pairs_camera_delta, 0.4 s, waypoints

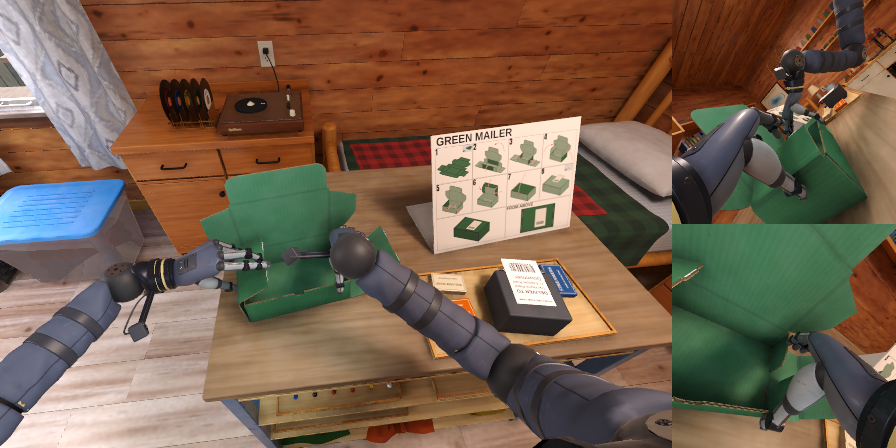R 7 90 696, -1 62 78, -3 -78 62, 96, tips 15 -19 119, 22 113 120, 4 113 122, -12 114 118, -29 111 98. L -180 105 629, 70 24 67, -66 58 48, 91, tips 15 13 123, 23 -102 126, 6 -84 125, -10 -40 66, -21 -39 60. Base. Head -12 46. Camera 632, 0 -70 -72

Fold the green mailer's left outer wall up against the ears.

R: position x=+1 y=+9 z=+7 rotation rx=-2.8 ry=+0.5 rz=-0.5 thumb thumb_x=+0 thumb_y=+0 thumb_z=+1 index index_x=-1 index_y=-15 index_z=+4 middle middle_x=+0 middle_y=+0 middle_z=+0 ring ring_x=+0 ring_y=+0 ring_z=+0 little little_x=+0 little_y=+0 little_z=+0 | L: position x=-1 y=+2 z=+4 rotation rx=+0.0 ry=-0.4 rz=+0.3 grip=-4 thumb thumb_x=+0 thumb_y=-1 thumb_z=+1 index index_x=+0 index_y=-2 index_z=+0 middle middle_x=+0 middle_y=+8 middle_z=+0 ring ring_x=+0 ring_y=+0 ring_z=+0 little little_x=+0 little_y=+0 little_z=+0 | base forward=+0 left=+0 turn_left=+0.0
